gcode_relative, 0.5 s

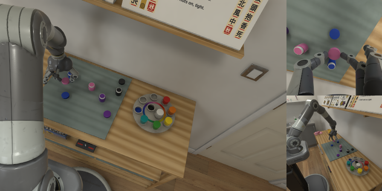R 581 247 91, 0 0 -100, -31 95 0, 37, tips 0 -31 176, 30 98 176, 0 29 178, -30 98 175. Base. Camera 85 -201 926, 57 1 -82, 29 -94 19

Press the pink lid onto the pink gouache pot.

G91 G1 X32.3 Y-80.4 Z-0.4 A-0.3 B-0.1 C4.6 S22.1
M100 (ring) 0.0 -1.4 0.6
